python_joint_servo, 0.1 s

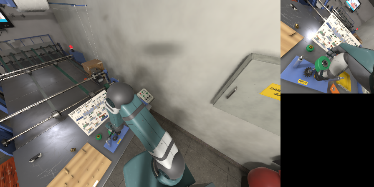R joints -33 41 129 -27 0, 441 261 201, 0 0 -100, 85 53 0, 48, tips 15 14 124, 24 78 125, 6 76 125. Torso joints 936. Base. Camera 19 146 993, 68 -24 -69, -33 -94 0
arm.servo_j([-0.568, 0.712, 2.258, -0.476, 0.007])
arm.gripper.move(0.048)
arm.move_thumb(0.015, 0.014, 0.124)
arm.move_index(0.024, 0.078, 0.125)
arm.move_middle(0.006, 0.076, 0.125)
torso.move(0.936)
base.move(0.000, 0.000, 0.000)

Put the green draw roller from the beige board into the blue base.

arm.servo_j([-0.564, 0.732, 2.250, -0.486, 0.001])
arm.gripper.move(0.033)
arm.move_thumb(0.016, 0.034, 0.121)
arm.move_index(0.023, 0.068, 0.124)
arm.move_middle(0.006, 0.065, 0.122)
